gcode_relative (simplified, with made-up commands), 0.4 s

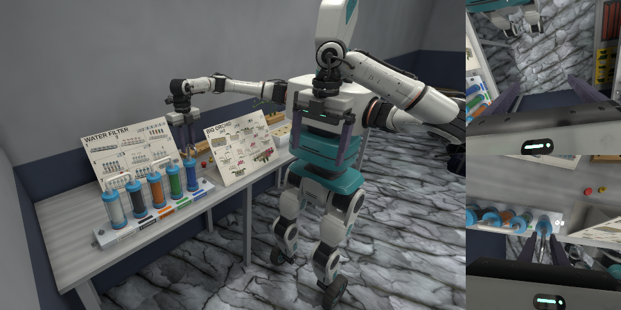R 513 -358 1043, 1 3 -100, -100 -1 -1, 34. L 406 170 1186, 0 0 -100, 0 100 0, 128. Base. Camera 982 476 1516, -57 -66 -48, -75 66 -2

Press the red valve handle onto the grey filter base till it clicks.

T1 G91 G1 X-1.6 Y-46.4 Z21.5 A-1.6 B0.0 C2.5 S46.1
